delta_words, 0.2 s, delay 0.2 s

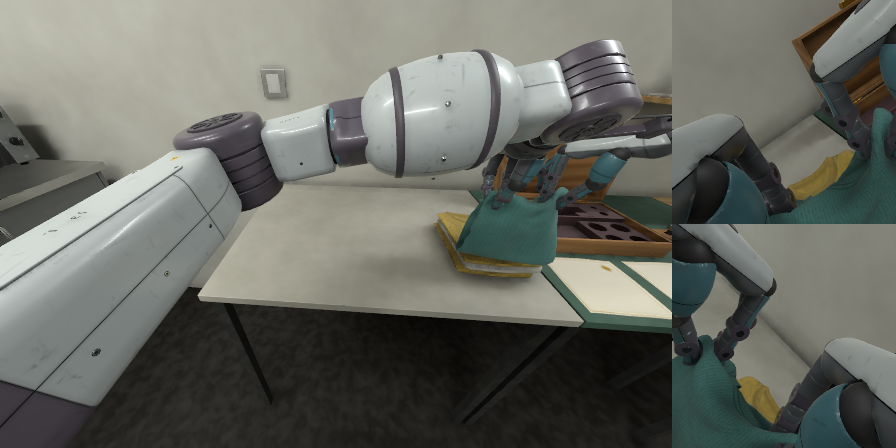R 483 237 441, -13 99 7, -44 -12 89, 8, tips 22 43 154, 29 69 156, 6 74 152. L 356 232 440, 9 99 12, -21 14 -97, 5, tips 16 -36 153, 31 -59 154, 6 -65 155. Base. Head 3 35. Camera 443, 0 57 82, 100 0 0

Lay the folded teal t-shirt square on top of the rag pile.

R right 12 down 6 away 1 tipnear 1 close 8t503534486i500471488m500496499 L right 12 down 6 tipnear 1 close 5t509467489i497519491m501511495
